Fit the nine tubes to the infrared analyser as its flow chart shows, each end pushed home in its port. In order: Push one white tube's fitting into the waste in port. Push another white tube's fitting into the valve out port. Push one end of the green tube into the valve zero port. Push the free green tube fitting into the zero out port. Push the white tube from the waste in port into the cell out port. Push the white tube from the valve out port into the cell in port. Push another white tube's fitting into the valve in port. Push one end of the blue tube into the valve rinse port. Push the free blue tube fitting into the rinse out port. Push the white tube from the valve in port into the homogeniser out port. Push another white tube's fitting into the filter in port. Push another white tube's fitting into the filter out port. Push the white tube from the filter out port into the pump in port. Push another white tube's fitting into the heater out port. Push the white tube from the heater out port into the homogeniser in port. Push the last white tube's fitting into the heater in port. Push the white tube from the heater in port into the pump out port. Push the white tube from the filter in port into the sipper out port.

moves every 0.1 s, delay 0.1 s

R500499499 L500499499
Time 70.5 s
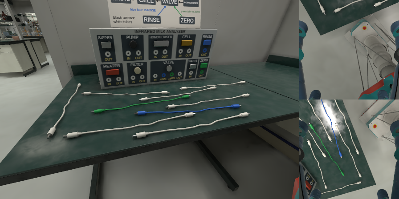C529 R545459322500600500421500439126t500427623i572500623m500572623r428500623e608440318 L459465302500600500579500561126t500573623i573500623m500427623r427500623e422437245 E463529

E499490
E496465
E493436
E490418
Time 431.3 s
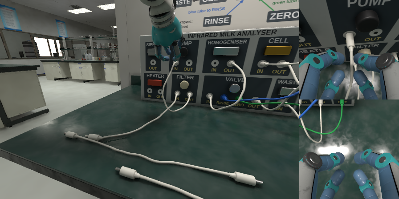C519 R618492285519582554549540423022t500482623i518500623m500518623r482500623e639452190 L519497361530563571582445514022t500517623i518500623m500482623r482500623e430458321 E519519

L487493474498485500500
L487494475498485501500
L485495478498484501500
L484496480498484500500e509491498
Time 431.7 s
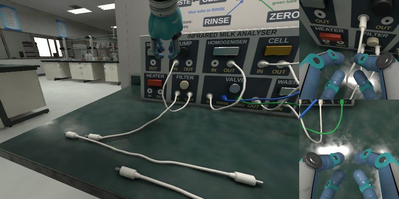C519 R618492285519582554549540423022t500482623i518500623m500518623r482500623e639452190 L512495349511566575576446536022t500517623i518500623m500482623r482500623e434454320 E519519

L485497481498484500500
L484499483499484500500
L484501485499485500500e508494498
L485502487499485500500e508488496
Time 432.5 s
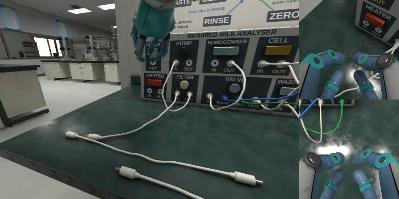C519 R618491285519582554549540423022t500482623i518500623m500518623r482500623e639452190 L497498336477568569550447569022t500517623i518500623m500482623r482500623e441446317 E519519

L483508488499485500500e506490496
L483509488499484500500e506491496
L483510489499484500500e505493496
L482510490499485499500e503493496
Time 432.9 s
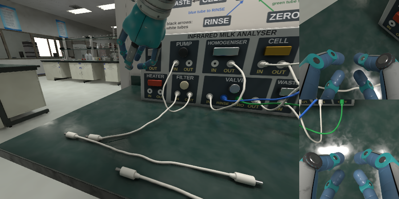C519 R618492285519582554549540423022t500482623i518500623m500518623r482500623e639452190 L489503331461569561533448579022t500517623i518500623m500482623r482500623e443442316 E519519

L481511490499485499500e502493497
L480512490499484500500e502494497
L480514490499484500500e502495497
L480515490499484499500e502495498
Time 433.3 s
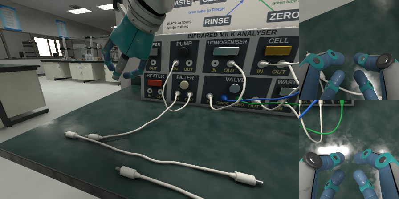C519 R618491285519582554549540423022t500482623i518500623m500518623r482500623e639451190 L481508327450570551515449585022t500517623i518500623m500482623r482500623e444439315 E519519

L480514489500485499500e503493497
L480515489500485500500e502497498
L479517490499484500500
L478519492499484500500
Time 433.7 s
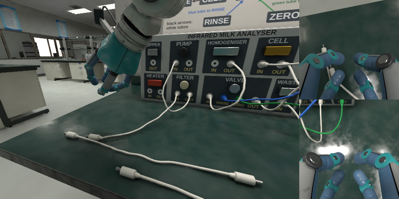C519 R618492285519582554549540423022t500482623i518500623m500518623r482500623e639451190 L472516323440570538494449586022t500517623i518500623m500482623r482500623e445438314 E519519

L476523492500485500500
L475526492500485500500
L477526493500486500500
L479525493500488500500
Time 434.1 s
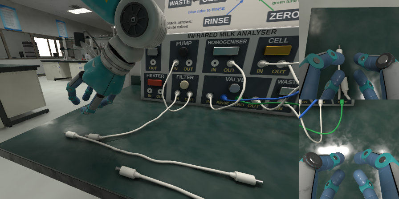C519 R618491285519582554549540423022t500482623i518500623m500518623r482500623e639452190 L460528319432570521472449582022t500517623i518500623m500482623r482500623e440446318 E519519

L484519494500491500500
L489513495500494499500
L494506498500497500500
L497500499
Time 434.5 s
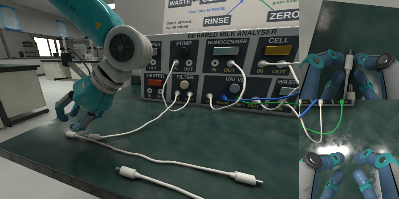C519 R618491285519582554549540423022t500482623i518500623m500518623r482500623e639452190 L455535317431571514464449578022t500517623i518500623m500482623r482500623e437451319 E519519

L500498499
hold
hold
L500501499
L500503499500501500500
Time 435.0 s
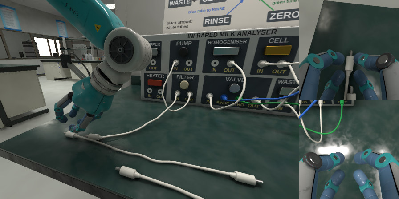C519 R618491285519582554549540423022t500482623i518500623m500518623r482500623e639452190 L455535317430570514464449579022t500517623i518500623m500482623r482500623e437451319 E519519

L499504499
L499505499500501499500
L500505499500501499500
L500504499500501500500
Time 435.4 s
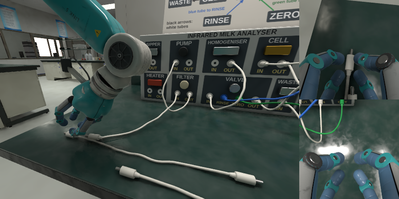C519 R618491285519582554549540423022t500482623i518500623m500518623r482500623e639452190 L455538317431571515465450579022t500517623i518500623m500482623r482500623e437453320 E519519

L499503499500501500500
L499504499500501500500
L499504499500501500500
L500504499
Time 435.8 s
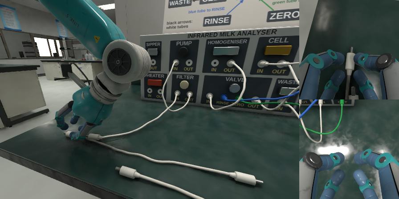C519 R618491285519582554549540423022t500482623i518500623m500518623r482500623e639452190 L455540316431571516466450580022t500517623i518500623m500482623r482500623e438454320 E519519

L500504499
L500504500
L500503500
L500502500
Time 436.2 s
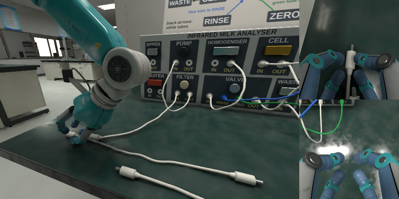C519 R618491285519582554549540423022t500482623i518500623m500518623r482500623e639452190 L455543317431571516467450580022t500517623i518500623m500482623r482500623e439457321 E519519

L499502499
L499502499
L500498500
L499498500m500498501r498500501
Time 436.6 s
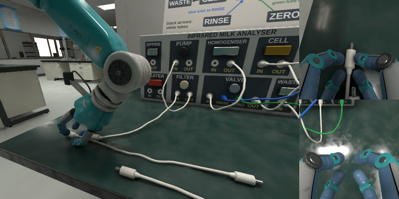C519 R618491285519582554549540423022t500482623i518500623m500518623r482500623e639452190 L455544317431571516467450580020t500517623i518500623m500484622r484500622e439457321 E519519

Lm500498501r498500501
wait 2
Lm500498501r498500501
hold
L499499499
Lt500495500i495500500m500504501r504500501
Lm500504500r504500500
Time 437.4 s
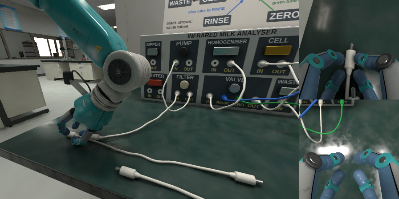C519 R618491285519582554549540423022t500482623i518500623m500518623r482500623e639452190 L455543317431571516467450580021t500517623i518500623m500483623r483500623e439457321 E519519

Lt500495500i495500500m500505500r505500500
L499499499t500495500i494500500m500506500r506500500
Lt500495500i495500500r506500500
Lt500495500i494500500m500500499r500500499
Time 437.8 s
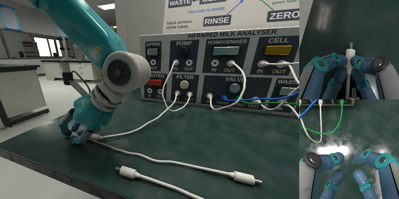C519 R618491285519582554549540423022t500482623i518500623m500518623r482500623e639452190 L454544316431571516467450580010t500511623i511500624m500488624r488500624e439457321 E519519

Lt500495500i494500500
Lt500498500i494500500
L500499500t500497498i494500498m500505498r505500498
L500500500t500493495i489500493m500511495r511500495
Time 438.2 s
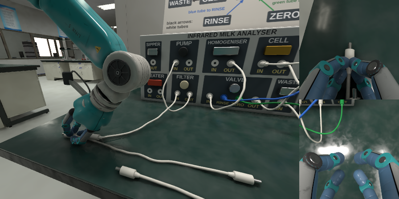C519 R618491285519582554549540423022t500482623i518500623m500518623r482500623e639452190 L454544316431571516467450580007t500507624i508500625m500487623r487500623e439457321 E519519

Lt500493496
hold
Lm500509496
Li491500495
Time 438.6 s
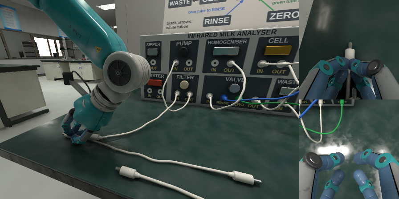C519 R618491285519582554549540423022t500482623i518500623m500518623r482500623e639452190 L455544317431571516467450580004t500506623i507500623m500489623r489500623e439457321 E519519

hold
hold
hold
hold
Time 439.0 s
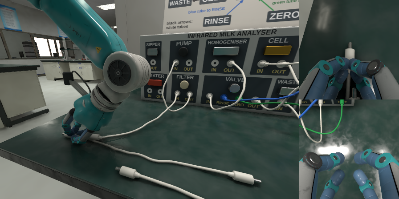C519 R618491285519582554549540423022t500482623i518500623m500518623r482500623e639452190 L455544317431571516467450580003t500506623i507500623m500489623r489500623e439457321 E519519

hold
hold
L500494499
L500488499
L502481500500501500500i491500495r509500496
